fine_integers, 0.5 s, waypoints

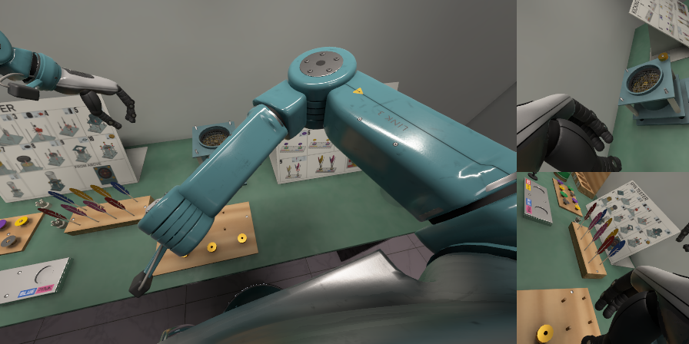R 351 113 125, 2 -1 -100, 84 55 1, 36, tips 15 21 124, 21 72 125, 4 72 126. L 634 189 253, 0 0 -100, -59 80 0, 19, tips 15 -30 125, 21 -64 126, 4 -64 125. Base. Head -19 53. Camera 154 -24 533, 57 -20 -80, -33 -95 0
35055,11266,12480,14820,27482,-13,3603,1505,2109,12432,2146,7213,12506,402,7211,12555,63391,18934,25266,-9820,29833,5,1937,1500,-2980,12452,2117,-6428,12579,370,-6407,12512,0,0,0,-3312,9214

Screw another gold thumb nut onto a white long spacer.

32515,13571,8702,11527,29115,64,3612,1525,2117,12434,2142,7203,12506,405,7218,12551,63408,18924,25273,-9813,29837,-27,1950,1496,-2991,12452,2115,-6472,12581,372,-6414,12509,-2,-6,-1,-3288,9211
